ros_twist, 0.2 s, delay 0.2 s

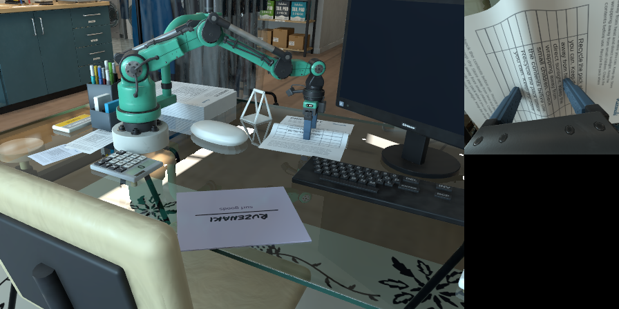R 364 285 13, 0 0 -100, -12 99 0, 64. Camera 685 -736 412, -44 80 -41, 87 49 1

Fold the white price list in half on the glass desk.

twist: {linear: {x: 0.000, y: 0.000, z: 0.005}, angular: {x: 0.00, y: 0.00, z: 0.00}}
gripper: {position: 0.058}
